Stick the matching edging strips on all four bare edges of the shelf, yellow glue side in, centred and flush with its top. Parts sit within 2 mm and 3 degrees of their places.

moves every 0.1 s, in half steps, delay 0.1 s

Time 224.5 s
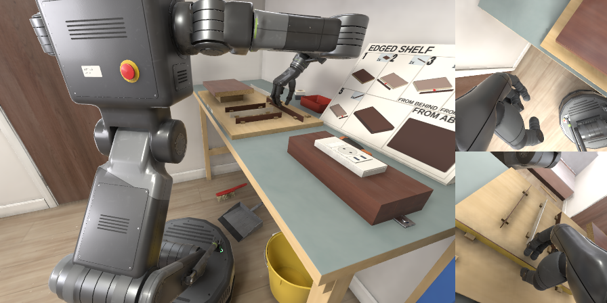C529 R560562459498600501405499470020t515529624i523564625m506565625r490540566l479539560e576503396 L438529531498576435500435424018t517476606i517430608m507457574r490460566l478461560e376492493

R498502498
hold
R498498498
hold
R498498498
R497500496
R497502496
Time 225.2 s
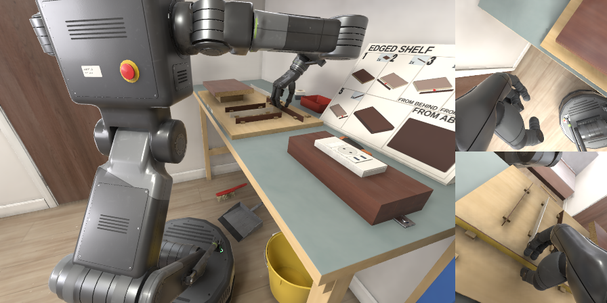C529 R560563459498600501405499470020t515529624i523564625m506565625r490540566l479539560e576503396 L438529531498576435500435424018t517476606i517430608m507457574r490460566l478461560e376492493

hold
hold
Rt500503500i500498500m500497500
Rt500505500i500496500m500495500
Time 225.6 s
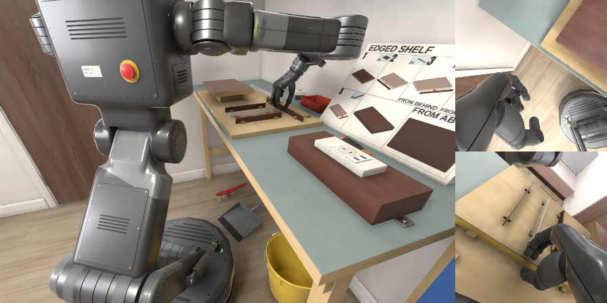C529 R560564459498600501405499470019t515530624i523564625m506564625r490540566l479539560e576503395 L438529531498576435500435424018t517476606i517430608m507457574r490460566l478461560e376492493

Ri500496500m500495500
Rt500504500i500496500m500495500
Rt500504500i500496500m500495500
Rt500504500i500496500m500495500
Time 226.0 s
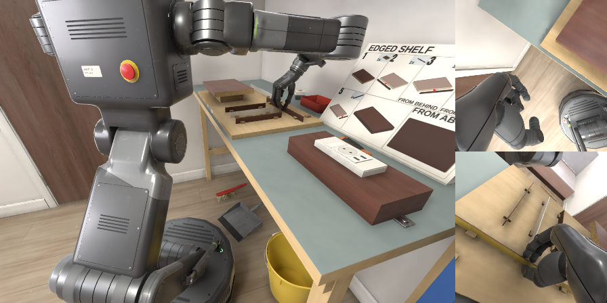C529 R560564459498600501405499470008t515535624i524558625m506558626r490540566l479539560e576503395 L438529531498576435500435424018t517476606i517430608m507457574r490460566l478461560e376492493

Rt500504500i500495500m500495500
Rt500504500i500495500m500495500
Rt500504500i500495500m500496500
Ri500496500m500499499
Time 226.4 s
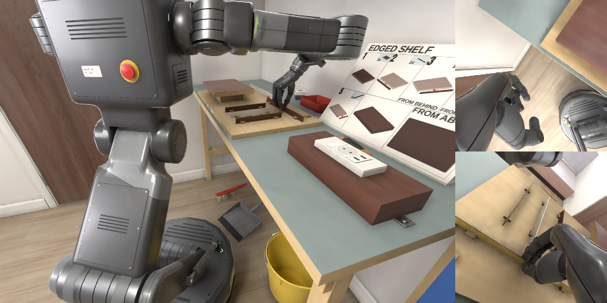C529 R560564459498600501405499470000t515538625i524554626m506553626r490540566l479539560e576503395 L438529531498576435500435424018t517476606i517430608m507457574r490460566l478461560e376492493

Rt500505498i499498499m500497498
Rt501509496i499497498m499495497r500500498l500500498
Rt501512495i498495497m499493497r500500497
Rt501511496l500500497
